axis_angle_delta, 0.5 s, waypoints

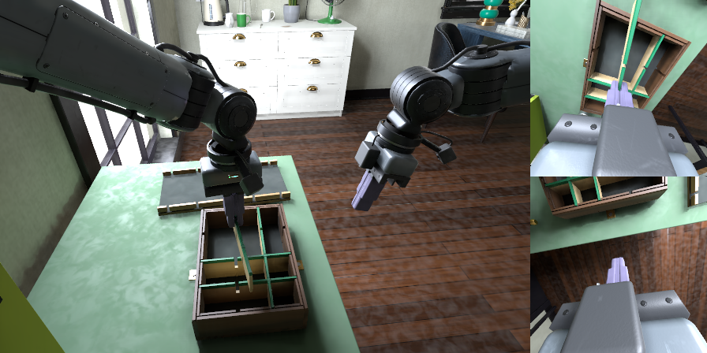R 125 29 148, 0 26 -97, 100 0 0, 0. L 138 262 126, 0 0 -100, 15 -99 0, 4. Camera -300 254 518, 82 -9 -57, -11 -99 0

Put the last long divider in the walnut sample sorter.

right position: 0.0 0.0 0.0; rotation: -0.35 0.21 -0.91 0.1
left position: -1.3 0.2 -1.7; rotation: -0.02 0.03 -1.00 8.5; gripper: 0.0
